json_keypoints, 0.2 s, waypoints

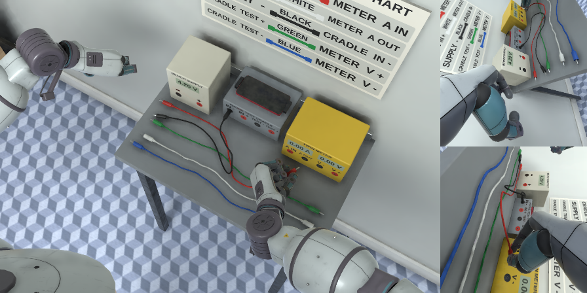R 670 -144 57, 77 -36 -53, 45 89 4, 0, tips 22 45 152, 24 71 155, 9 56 80. L 678 395 140, 43 24 -87, -49 87 0, 19, tips 24 -30 133, 26 -85 135, 9 -54 93. Base. Camera 156 -221 1290, 36 20 -91, 49 -87 0
{"right": {"points": [578.5, -100.6, 120.7, 665.9, -152.7, 56.2, 674.8, -134.8, 56.9], "thumb": [21.8, 45.4, 152.4], "index": [24.2, 71.5, 154.9], "middle": [9.1, 55.6, 79.6]}, "left": {"points": [626.7, 366.1, 244.5, 668.8, 412.4, 140.3, 688.0, 378.3, 140.2], "thumb": [24.0, -30.3, 133.3], "index": [25.6, -85.1, 134.7], "middle": [8.8, -54.4, 93.0]}, "base": [0.0, 0.0, 0.000]}

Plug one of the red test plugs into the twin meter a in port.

{"right": {"points": [579.5, -105.0, 120.7, 671.0, -146.9, 54.7, 678.1, -128.2, 55.6], "thumb": [22.6, 50.5, 151.0], "index": [25.1, 65.4, 153.1], "middle": [9.0, 55.5, 79.7]}, "left": {"points": [626.6, 366.0, 244.2, 668.6, 412.5, 140.0, 687.9, 378.2, 140.0], "thumb": [23.9, -30.2, 133.3], "index": [25.6, -85.2, 134.7], "middle": [8.8, -54.5, 93.1]}, "base": [0.1, 0.0, 0.000]}
